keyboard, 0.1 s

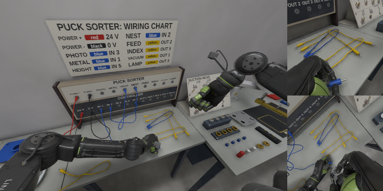R 186 279 313, -82 49 -29, 31 82 48, 14, tips 17 27 106, 17 67 108, 7 43 74, -10 40 66, -21 40 59. L 82 588 295, 52 85 -8, -15 0 -99, 0, tips 18 -35 105, 19 -56 107, 6 -43 72, -10 -40 64, -21 -39 57. Base. Head -17 36. Camera 609, 0 59 81, 100 0 0

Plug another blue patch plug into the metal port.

L> thumb 0 2 1 index 0 -1 1 middle 0 0 -1 ring 0 0 -1
